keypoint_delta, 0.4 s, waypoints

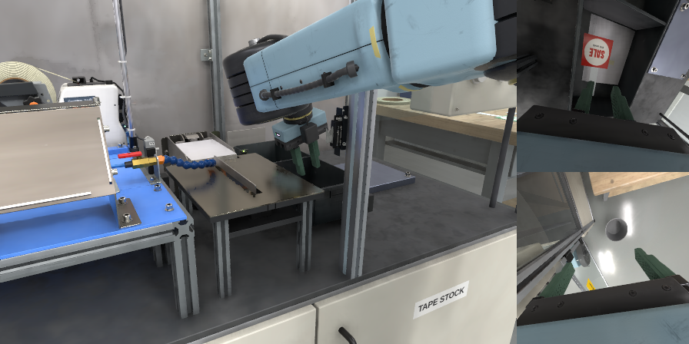R 742 48 870, 0 100 0, 89 0 45, 110. L 110 278 836, 23 95 20, 85 -29 44, 32. Camera 402, 0 33 94, 100 1 0

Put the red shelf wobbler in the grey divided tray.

R500500500 L489425488534490515462511480
